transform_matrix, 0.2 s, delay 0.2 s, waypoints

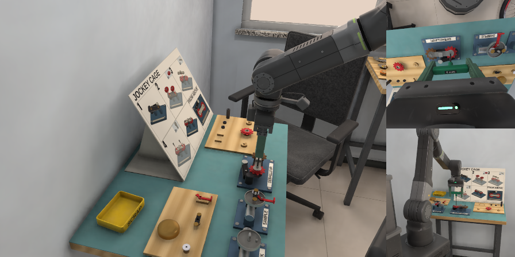R 498 90 134, 0 0 -100, -46 89 0, 75. Base. Camera 152 750 635, 57 -63 -53, -74 -68 1
matrix: -0.885 -0.465 -0.001 0.498 -0.465 0.885 -0.001 0.090 0.001 -0.001 -1.000 0.134; gripper: 0.075
base: 0.000 0.000 0.000

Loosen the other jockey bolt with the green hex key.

matrix: -0.201 -0.979 -0.002 0.498 -0.979 0.201 0.000 0.091 0.001 0.002 -1.000 0.132; gripper: 0.065
